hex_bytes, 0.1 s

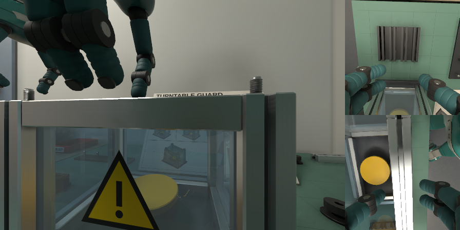R -46 -33 106, 0 100 -2, -17 -2 -99, 46, tips 0 -32 145, 12 31 146, -12 31 147. L -302 -64 232, 0 100 -1, 19 1 98, 43, tips 0 31 145, 12 -30 146, -12 -30 146. Base. Head -17 0. Camera 173, 0 0 100, 100 0 0

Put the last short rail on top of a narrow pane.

8297E977E800800800A28800800800800800800800800800800800800800800800A77800800800800800800800800800800800800800800
